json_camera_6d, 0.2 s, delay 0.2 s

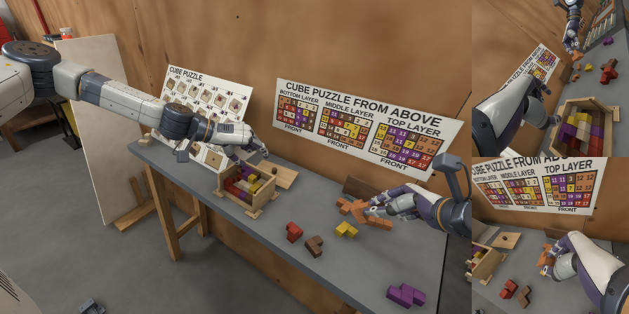R 302 111 525, -61 37 70, 59 -38 71, 7, tips 15 30 124, 16 60 125, 6 44 66, -10 42 58, -22 41 53. L 47 5 633, 51 58 64, -86 33 39, 34, tips 14 -13 124, 15 -81 126, 7 -44 74, -10 -40 66, -21 -39 59. Camera 516, 0 -81 -59
{"right": {"position": [0.302, 0.111, 0.525], "rotation": [-0.528, -0.849, -0.010, 0.593, -0.378, 0.711], "gripper": 0.007, "thumb": [0.015, 0.030, 0.124], "index": [0.016, 0.060, 0.125], "middle": [0.006, 0.044, 0.066], "ring": [-0.010, 0.042, 0.058], "little": [-0.022, 0.041, 0.053]}, "left": {"position": [0.047, 0.005, 0.633], "rotation": [-0.013, 0.746, -0.666, -0.862, 0.329, 0.385], "gripper": 0.034, "thumb": [0.014, -0.013, 0.124], "index": [0.015, -0.081, 0.126], "middle": [0.007, -0.044, 0.074], "ring": [-0.010, -0.040, 0.066], "little": [-0.021, -0.039, 0.059]}}

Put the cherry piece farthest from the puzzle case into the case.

{"right": {"position": [0.236, 0.090, 0.527], "rotation": [-0.193, -0.929, -0.315, 0.531, -0.369, 0.763], "gripper": 0.000, "thumb": [0.016, 0.036, 0.123], "index": [0.017, 0.054, 0.123], "middle": [0.006, 0.044, 0.066], "ring": [-0.010, 0.041, 0.059], "little": [-0.021, 0.041, 0.052]}, "left": {"position": [0.052, 0.009, 0.618], "rotation": [0.143, 0.369, -0.918, -0.809, 0.578, 0.107], "gripper": 0.035, "thumb": [0.014, -0.013, 0.124], "index": [0.015, -0.081, 0.126], "middle": [0.007, -0.044, 0.074], "ring": [-0.010, -0.040, 0.065], "little": [-0.021, -0.039, 0.059]}}
